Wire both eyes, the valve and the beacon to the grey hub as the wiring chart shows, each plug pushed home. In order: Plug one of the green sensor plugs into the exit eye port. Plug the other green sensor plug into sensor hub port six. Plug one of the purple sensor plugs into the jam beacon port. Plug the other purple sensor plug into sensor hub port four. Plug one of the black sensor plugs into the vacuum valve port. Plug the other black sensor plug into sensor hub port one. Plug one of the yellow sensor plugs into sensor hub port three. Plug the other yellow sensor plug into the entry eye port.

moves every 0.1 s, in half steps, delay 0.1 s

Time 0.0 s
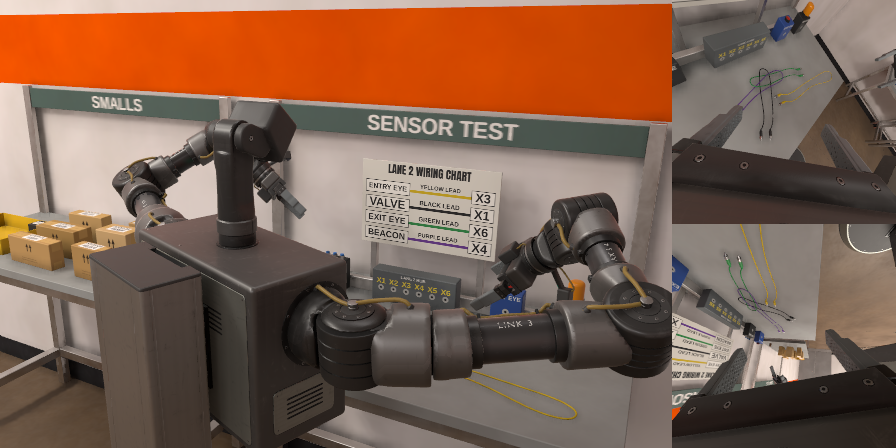C517 R575619534451566556449530420110e601592435 L480610634572567481508464407110e378589623

hold
R500496500 L500496500
R500488500e500488500 L500488500e500488500
R500478500e500476500 L500478500e500476500
R498466499e500466500 L498466499e498464499
R498458499e500458500 L498458499e500460500
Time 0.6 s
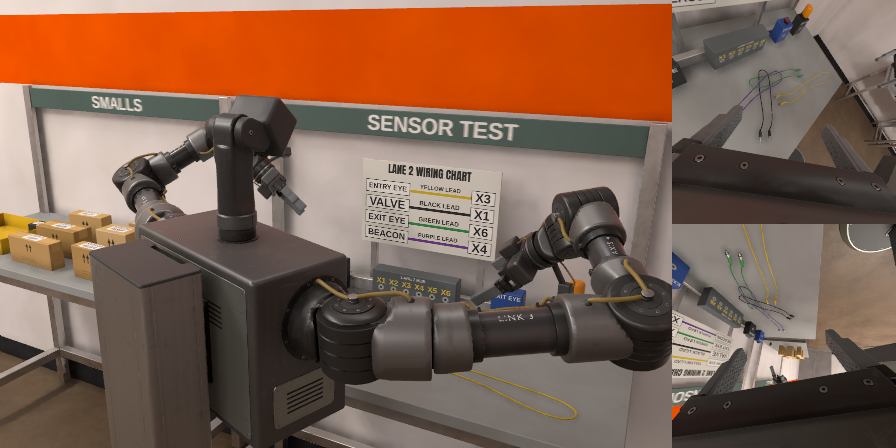C517 R576616534451566556449530420110e601590436 L480606634572567480508464407110e379586623

R500446500e499452502 L500446500e503454502
R500446500e499450502 L500446500e504452501
R500458500e500458500 L500456500e500458500
R500460500e500460500 L501460498e500460500
R500460500e500460500 L501460498e500460500
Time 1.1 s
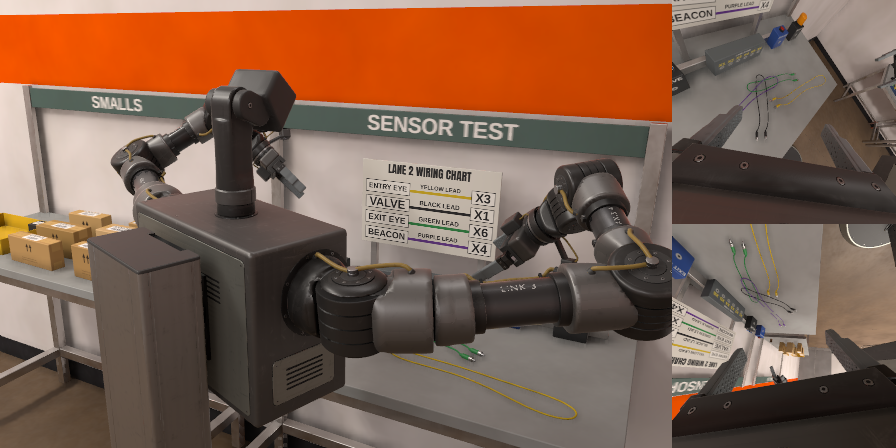C517 R575604534451566556448530420110e601578436 L480594634572567481508464407110e379576623

R500460500e500462500 L500460500e500462500
R498466499e500466500 L498466499e500466500
R500460500e500462500 L500462500e500462500
R500462500e500462500 L500462500e500462500
R501466498e500466500 L500464500e500464500
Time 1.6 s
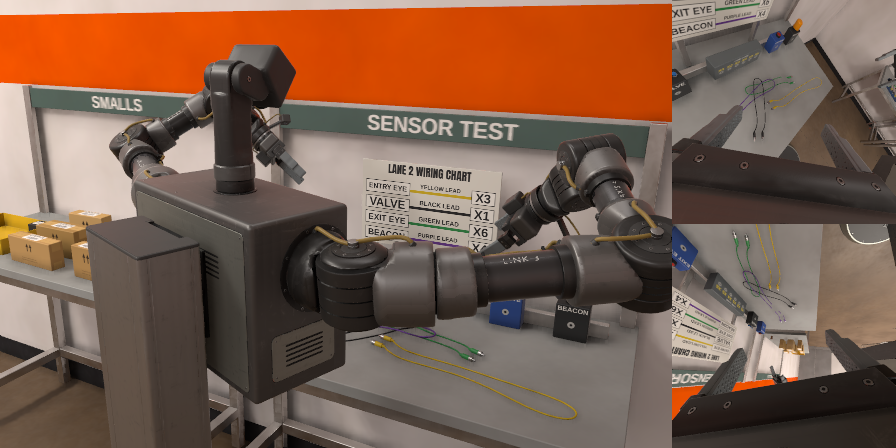C517 R575594534451566556448530420110e601569436 L480585634572567481508464407110e379566623

R500466497e500466500 L500466500e500464500
R500460500e500462500 L500460500e500462500
R500462500e500462500 L500462500e500464500
R500464500e500464500 L498464499e500464500
R500464500e500462500 L500464500e500462500
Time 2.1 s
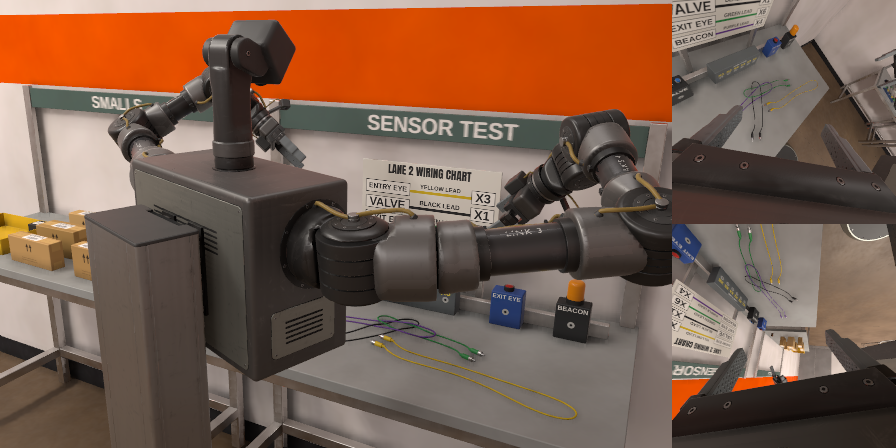C517 R575585534451566556449530420110e601559436 L480575634572567481508464407110e379556623

R500464500e500464500 L500464500e500462500
R500462500e500462500 L501462498e500462500
R500462500e500462500 L500462497e500462500
R498460499e500460500 L500460500e500460500
R498460499e500460500 L500460500e500460500
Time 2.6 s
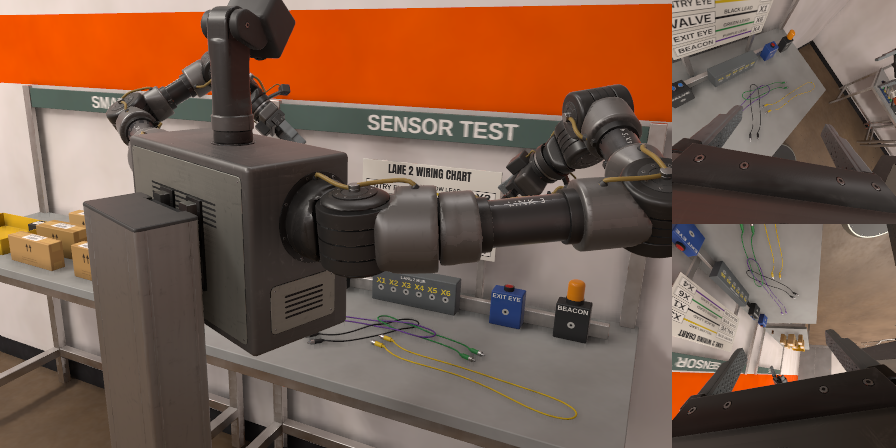C517 R576575534451566556448530420110e601550436 L480566634572567481508464407110e379547623

R500464500e501462498 L500464500e498462499
R500476500e501470498 L498474499e496468499
R500486500 L500486500e496480499
L500496500
hold
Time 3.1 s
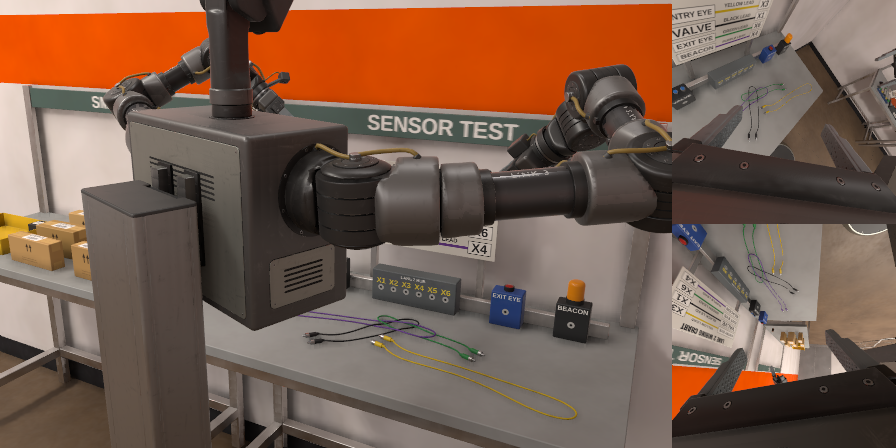C517 R575569534451566556449530420110e601542436 L480559634572567481508464407110e378538623

hold
hold
hold
B500500501
B500500508
B500500519
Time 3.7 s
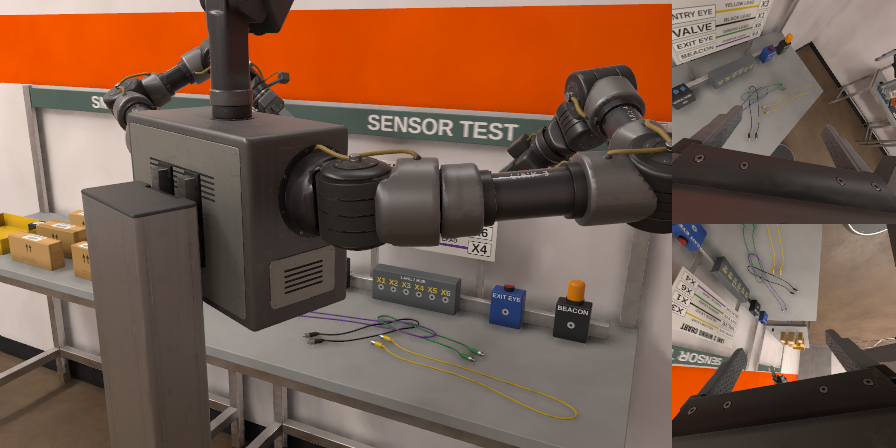C517 R575569534450566556449530420110e601542436 L480559634572567481509464407110e378538623

R499500502 B500500532
L495500504 B500500543
L493500502 B500500553
R496498502 B500500562
L496500499 B500500569
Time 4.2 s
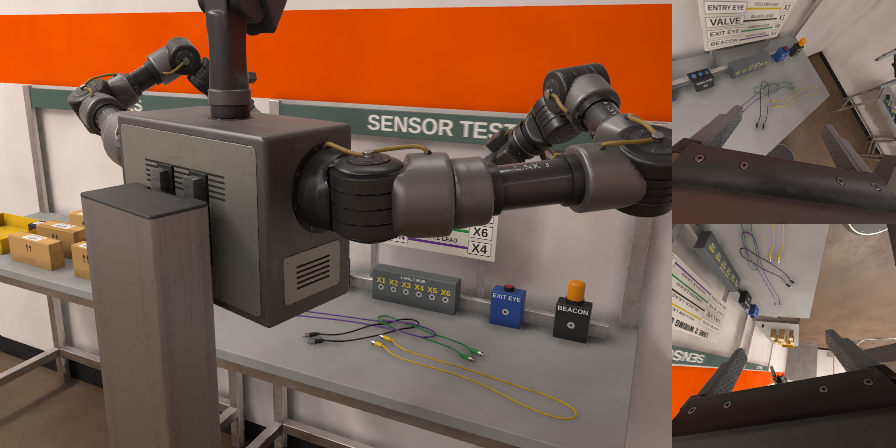C517 R566569552443566549461530413110e605542454 L457559637574567491522464409110e361538613

B500500576
R499500502 B500500580
B500500582
B500500581
B500500580
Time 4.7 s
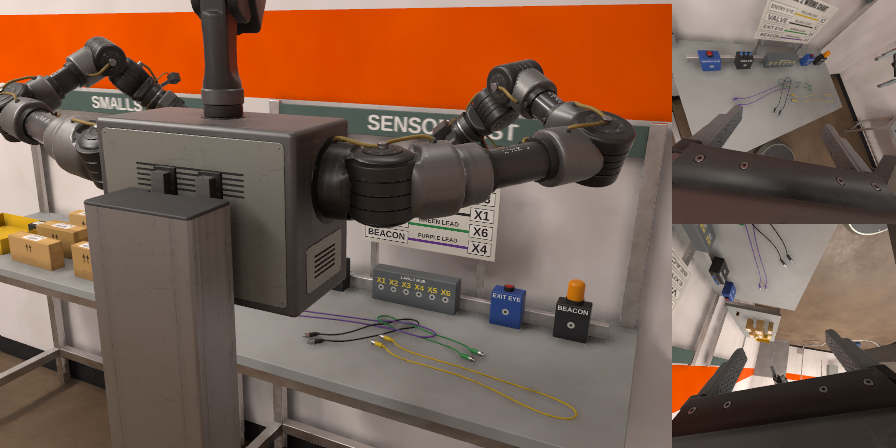C517 R541569581432566531486530406110e606542497 L412559632573567512546464419110e328538583

R500498497 B500500575
B500500570
B500500562
R504500498 B500500553
B500500545
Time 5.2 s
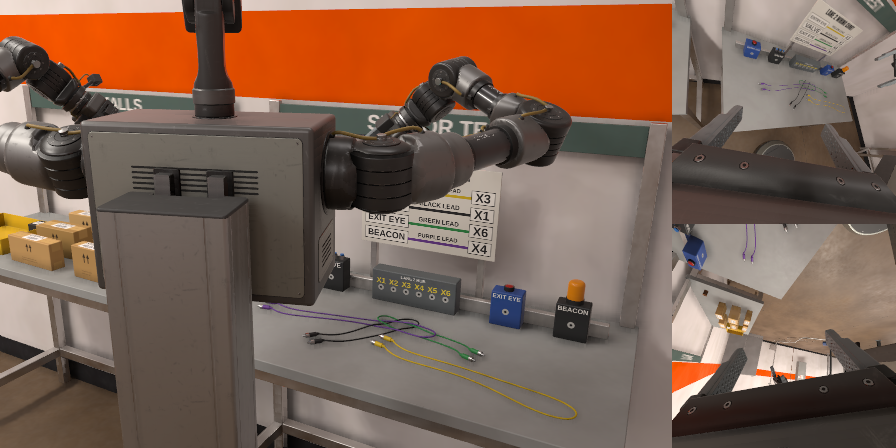C517 R512568600426566512511530405110e596542537 L375559617568567530565464433110e305538547

B500500532
L504498501 B500500521
R504500498 B501500510
L506498502 B509500509
R506500499 B523500518
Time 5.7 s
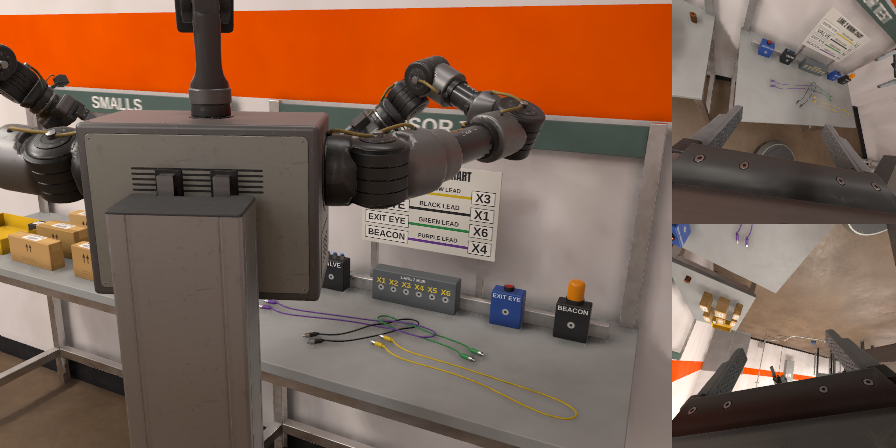C517 R501568605425566506519530407110e588542553 L363559610565567536571464439110e298538531

R501502508 B539501532
R495506516 L495508514 B551502542
B555502546
B553502543
B546502537
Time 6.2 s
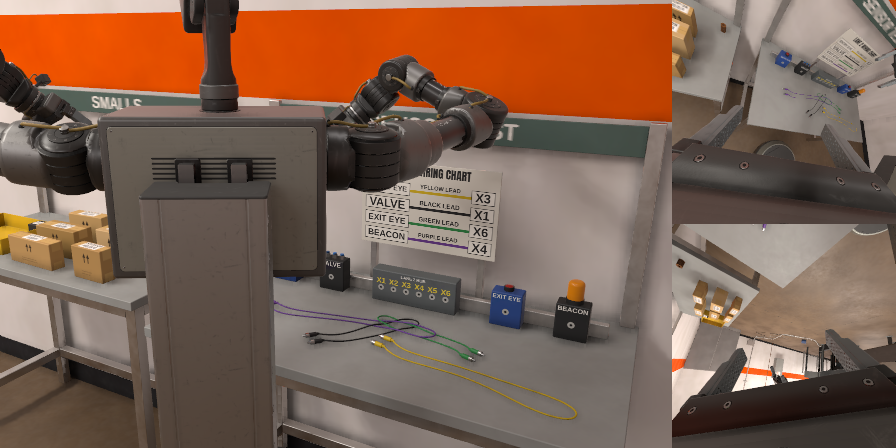C517 R484569635425566496531529410110e580542588 L347560622560567544578464449110e294538533

B532501527
B515500512
R508494486 L507494488
L507494491
hold
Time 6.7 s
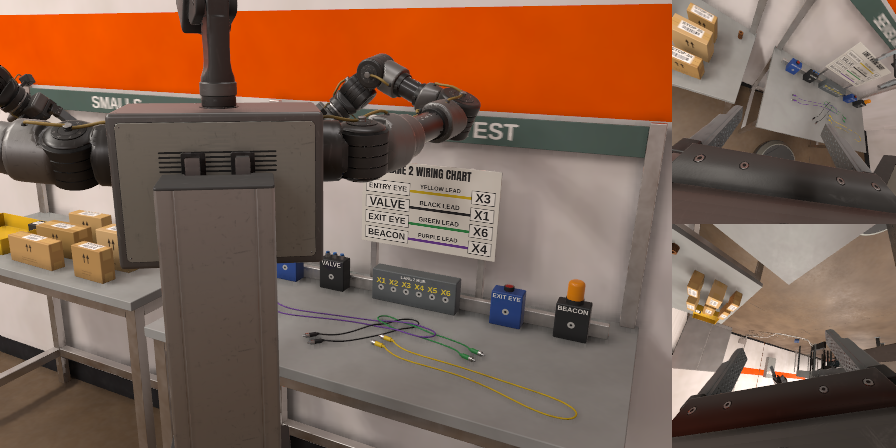C517 R475569647426566491537530412110e571542612 L339559625557567548581464454110e290538535

hold
L497504508
hold
hold
hold
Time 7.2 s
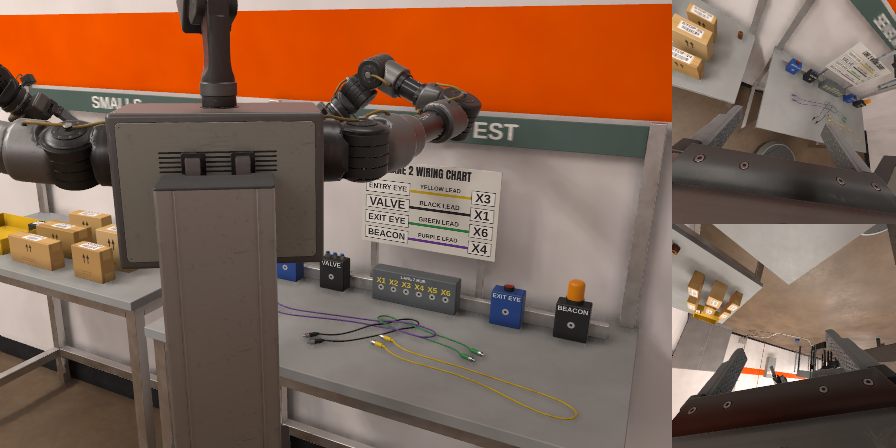C517 R475569647426566491537530412110e571542612 L339560626557567548581464454110e290538535

hold
hold
R512514497499504492460 L496518499495496509460
R530532490498510483460 L493540492490490520460
R556554480498518473460 L492568481481484534460
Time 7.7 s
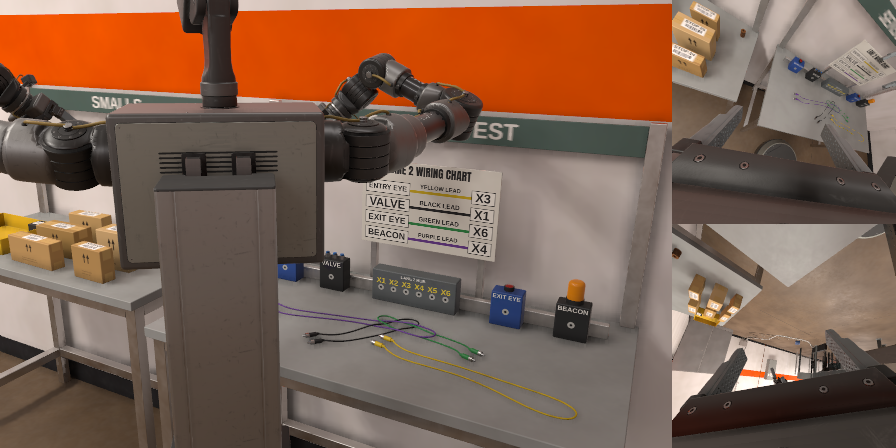C517 R477570646428569492536528411110e572542611 L338562625553570548583466456110e290538535

R579572473499526466460e538486464 L491590473476476544460e506482525
R597586466499532459460e543478457 L489610469473470548460e510474530
R603590466499536456460e541472456 L489618466477468546460e513468533
R603592466500538457465e535474459 L487624465481470538465e510478533
R600592466501538460500e529476462 L486624466485470526500e509498535
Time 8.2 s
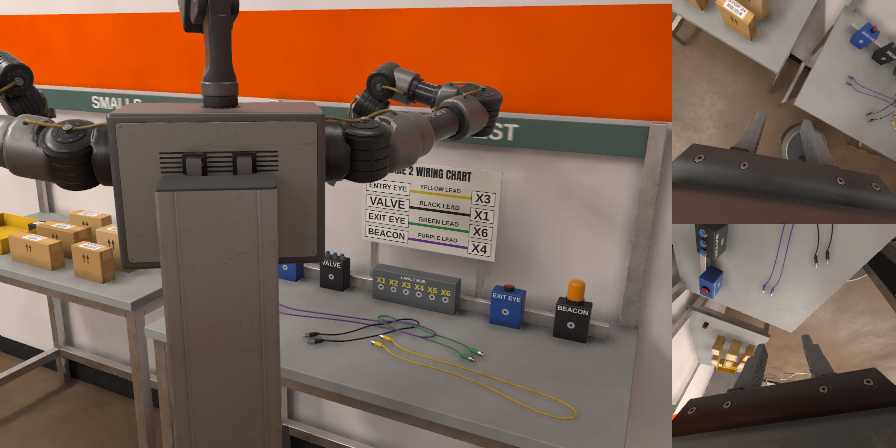C517 R499590639454588507519518403041e581538603 L336587618513591539598494482041e292534541

R598590465501536463500e524482468 L489624466489472514500e504522528
R601590461500538464500e518486473 L494622465494474505500e499538517
R601588461500538467500e517496478 L499610469498478496500e493546499
R603588458498538470500e513504483 L501598473501480488500e490548480
R600586459497538475500e516514482 L502572478503486487500
